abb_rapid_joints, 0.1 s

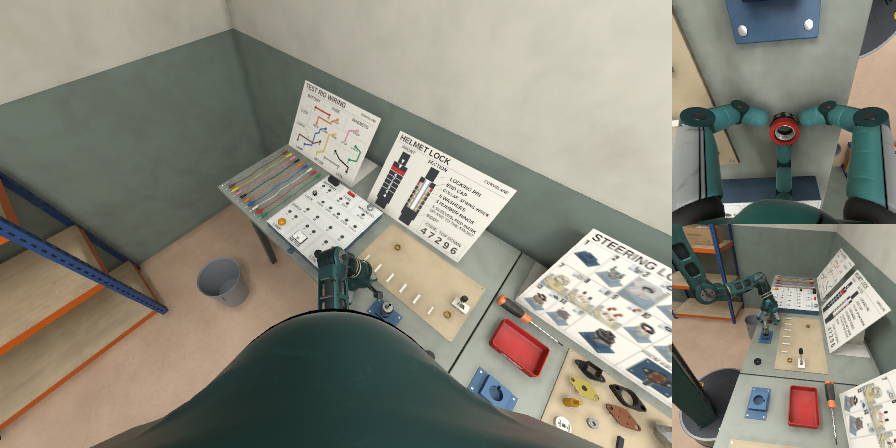R joints 0 3 91 -39 -86 -101, 413 -69 -1, 0 0 -100, -19 98 0, 40, tips 0 -29 136, 25 14 136, -25 14 136. Torso joints 749. Base. Camera 102 -2 833, 57 -1 -82, -2 -100 0
MoveAbsJ [0.1,3.4,90.8,-39.1,-86.3,-101.1], vmax, fine, tool0;
g_MoveTo 40.3;
Set_thumb [0.0,-28.6,136.4];
Set_index [24.6,14.2,136.3];
Set_middle [-24.5,14.2,136.4];
Set_torso [749.1];
Set_base [0.0,0.0,0.0];

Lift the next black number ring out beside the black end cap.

MoveAbsJ [0.1,3.4,92.2,-39.0,-87.3,-102.0], vmax, fine, tool0;
g_MoveTo 40.4;
Set_thumb [0.0,-28.5,136.5];
Set_index [24.8,14.8,136.2];
Set_middle [-24.8,14.8,136.7];
Set_base [0.1,0.0,0.0];
